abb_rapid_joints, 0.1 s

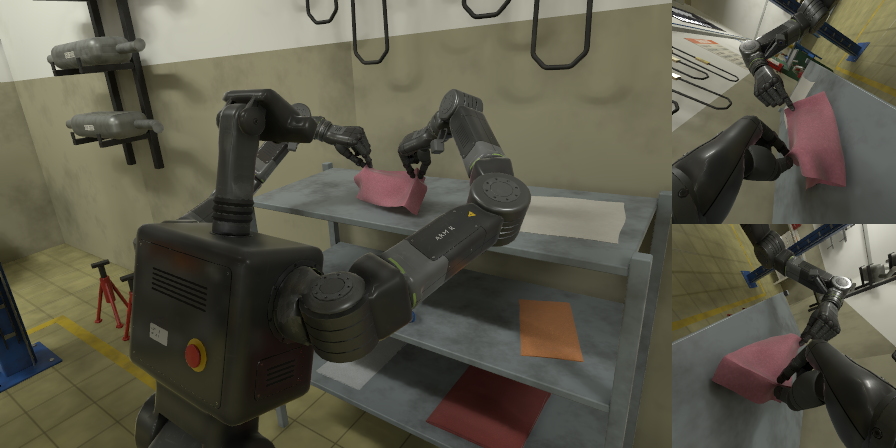R joints 120 21 -70 60 115 -72 -65, 672 -18 994, 41 21 -89, -18 97 14, 0, tips 14 36 125, 16 54 126, 6 45 63, -10 43 56, -22 42 51. L joints 105 31 -42 63 104 -80 -63, 688 145 1002, 43 -34 -84, 3 93 -36, 0, tips 15 -44 124, 16 -58 126, 7 -45 63, -10 -43 56, -22 -42 51. Torso joints 99. Camera -315 -587 1289, 71 61 -34, 62 -78 -9
T_ROB_R: MoveAbsJ [120.2,20.5,-69.9,59.6,114.7,-72.3,-65.0], vmax, fine, tool0;
T_ROB_R: g_MoveTo 0.0;
T_ROB_R: Set_thumb [13.7,35.9,124.8];
T_ROB_R: Set_index [16.1,54.5,126.4];
T_ROB_R: Set_middle [6.5,45.0,62.7];
T_ROB_R: Set_ring [-10.0,42.8,56.0];
T_ROB_R: Set_little [-22.3,42.1,51.0];
T_ROB_L: MoveAbsJ [105.0,30.8,-41.6,63.2,103.8,-79.7,-63.3], vmax, fine, tool0;
T_ROB_L: g_MoveTo 0.0;
T_ROB_L: Set_thumb [15.4,-43.9,124.1];
T_ROB_L: Set_index [16.5,-58.5,126.1];
T_ROB_L: Set_middle [6.8,-45.0,62.7];
T_ROB_L: Set_ring [-10.4,-43.0,56.1];
T_ROB_L: Set_little [-22.0,-41.9,51.1];
Set_torso [98.7];

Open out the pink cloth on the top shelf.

T_ROB_R: MoveAbsJ [116.6,23.2,-66.4,61.3,117.5,-69.9,-65.6], vmax, fine, tool0;
T_ROB_R: Set_thumb [15.7,43.9,122.8];
T_ROB_R: Set_index [18.1,43.9,123.3];
T_ROB_R: Set_middle [6.5,44.0,64.7];
T_ROB_R: Set_ring [-10.0,41.8,58.0];
T_ROB_R: Set_little [-21.3,41.1,52.0];
T_ROB_L: MoveAbsJ [105.1,30.8,-41.6,63.1,103.7,-79.8,-63.2], vmax, fine, tool0;
T_ROB_L: Set_thumb [16.2,-57.0,118.3];
T_ROB_L: Set_index [18.8,-41.9,120.0];
T_ROB_L: Set_middle [6.8,-45.0,62.6];
T_ROB_L: Set_ring [-10.6,-43.2,55.9];
T_ROB_L: Set_little [-21.6,-42.0,51.1];
